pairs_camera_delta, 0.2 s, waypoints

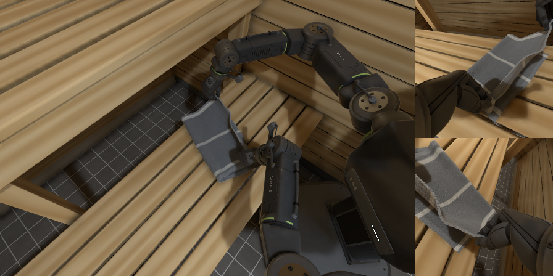R 33 -161 858, 26 25 93, -82 56 7, 0, tips 12 29 106, 17 42 105, 3 43 106, -11 38 103, -24 40 92. L 151 58 756, 27 7 96, 94 -23 -25, 0, tips 12 -31 105, 17 -37 104, 3 -42 105, -11 -38 103, -23 -40 92. Camera 756, 1 -52 -85

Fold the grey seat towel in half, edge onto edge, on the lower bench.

R: position x=+16 y=+21 z=+56 rotation rx=-0.3 ry=+1.5 rz=-0.6 grip=-1 thumb thumb_x=+3 thumb_y=+22 thumb_z=-8 index index_x=+0 index_y=-10 index_z=-4 middle middle_x=+1 middle_y=-4 middle_z=-3 little little_x=+0 little_y=+0 little_z=+0 | L: position x=+12 y=+17 z=+36 thumb thumb_x=+1 thumb_y=-9 thumb_z=-3 index index_x=+0 index_y=+2 index_z=-1 middle middle_x=+0 middle_y=+2 middle_z=-1 ring ring_x=+0 ring_y=+0 ring_z=+0 little little_x=+0 little_y=-1 little_z=+0
